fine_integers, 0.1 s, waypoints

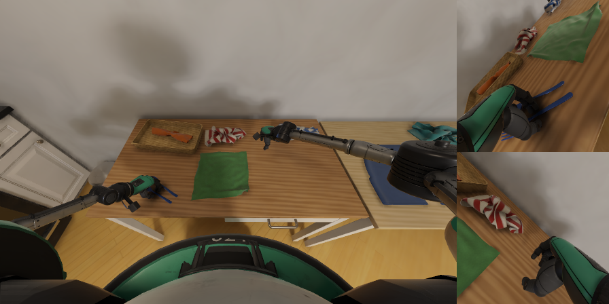R 583 -178 923, 7 1 -100, 99 14 7, 26, tips 15 18 124, 15 75 126, 7 44 74, -10 40 66, -22 39 60. L 361 339 835, 3 -2 -100, -88 47 -4, 20, tips 15 -29 124, 24 -63 125, 6 -63 125, -10 -40 66, -21 -39 60. Base. Head 0 52. Camera 75 0 1502, 62 0 -79, 0 -100 0
58322,-17835,92341,20275,23411,760,2631,1530,1818,12412,1529,7537,12561,656,4361,7411,-1019,3982,6621,-2162,3924,5997,36134,33856,83525,-16120,26755,-489,1951,1525,-2874,12415,2366,-6335,12521,643,-6316,12550,-993,-4024,6604,-2149,-3907,5953,0,0,0,-11,9063

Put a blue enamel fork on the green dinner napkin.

58398,-17739,92231,20276,23413,753,2720,1534,1829,12420,1548,7546,12488,658,4329,7349,-1020,3981,6629,-2096,3951,5829,36111,33823,83315,-16117,26751,-516,881,1527,-3405,12426,2364,-5785,12517,642,-5630,12544,-997,-4026,6610,-2127,-3908,5962,-9,-31,-1,153,8945
